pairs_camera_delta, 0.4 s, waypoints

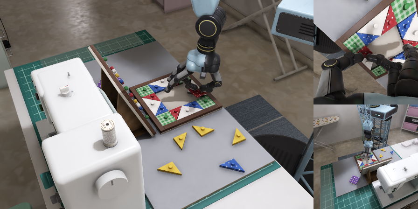R 150 -56 1189, -6 71 70, -98 -17 9, 5, tips 0 -17 158, 30 107 169, 0 11 160, -30 107 170. Camera 863, -2 -72 -69

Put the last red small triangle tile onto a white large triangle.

position x=-5 y=+1 z=+20 rotation rx=+0.1 ry=+2.5 rz=+2.4 grip=-5 thumb thumb_x=+0 thumb_y=+2 thumb_z=-1 index index_x=+0 index_y=+0 index_z=+0 middle middle_x=+0 middle_y=-4 middle_z=-2 ring ring_x=+0 ring_y=+0 ring_z=+0
